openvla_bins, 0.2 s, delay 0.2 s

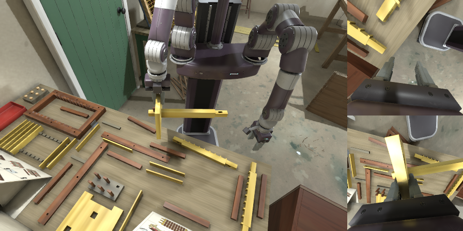R -63 -64 760, -2 66 75, 100 1 3, 22. L 400 137 899, -2 66 75, -9 -75 66, 56. Base. Camera 845, 2 -66 -75

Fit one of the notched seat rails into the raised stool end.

128 128 128 128 128 128 0 128 128 128 128 128 128 152 127 128 125
